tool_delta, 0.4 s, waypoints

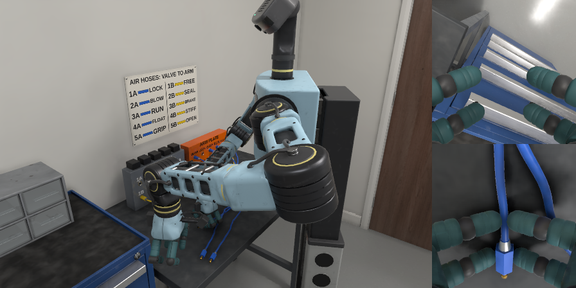R -49 737 988, 0 100 0, 67 0 -74, 3, tips 19 -9 109, 19 10 109, -19 14 108, -19 -15 108. L -114 519 575, 0 100 1, -16 1 -99, 33, tips 19 25 110, 19 -25 110, -19 -25 110, -19 25 109. Base. Camera 1549, -1 37 93, 100 2 0

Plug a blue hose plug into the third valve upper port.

R501500502500500500497t500510492i500485487m500484488r500516488 L500500500500500500501t500500500i500500500m500500500r500500500 B500500500
